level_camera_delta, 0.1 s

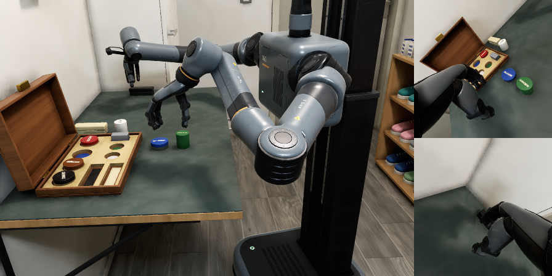R -346 398 1501, 0 100 -1, -24 1 97, 54, tips 17 12 124, 27 82 125, 6 82 125, -16 82 121. L -117 370 935, 0 100 0, 98 0 -21, 59, tips 17 -9 124, 27 -84 125, 6 -85 124, -16 -85 121. Base. Camera 1296, -2 41 91, 100 4 0

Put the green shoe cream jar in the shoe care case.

R503499553501515500501t500500500i500499500m500499500r500500500 L510510545500502500501t500501500i500500500m500500500r500500500
